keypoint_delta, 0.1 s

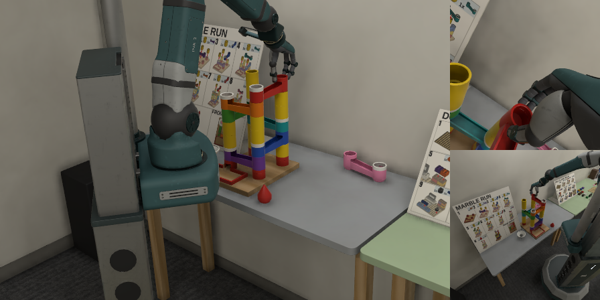R 140 538 1786, -10 99 10, 71 0 70, 35, tips 15 21 124, 21 71 125, 4 72 125. Base. Camera 855, -2 40 92, 100 6 0

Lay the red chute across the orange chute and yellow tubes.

R500504500510499509490499489t500501500i500500500 B500500500
